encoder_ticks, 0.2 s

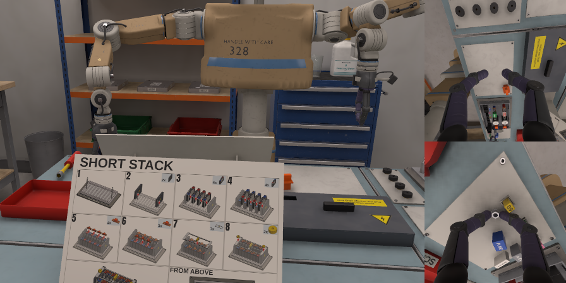R joints 78 70 -117 87 -52 -2 -33, 294 -522 16, 0 0 -100, -77 64 0, 13, tips 0 -15 146, 0 15 147. L joints 119 48 -119 117 -75 13 -25, 347 330 226, 0 0 -100, 100 0 0, 24, tips 0 20 146, 0 -20 146. Torso joints 627. Base. Camera 1551 25 537, -94 -12 -32, -13 99 1
2937,2850,720,3038,1458,2025,1669,13,0,-15,146,0,15,147,3401,2600,690,3378,1193,2199,1764,24,0,20,146,0,-20,146,627,0,0,2048

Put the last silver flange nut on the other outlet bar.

2937,2850,720,3038,1458,2025,1669,6,0,-12,146,0,12,147,3401,2599,690,3378,1193,2199,1764,24,0,20,146,0,-21,146,627,0,0,2048
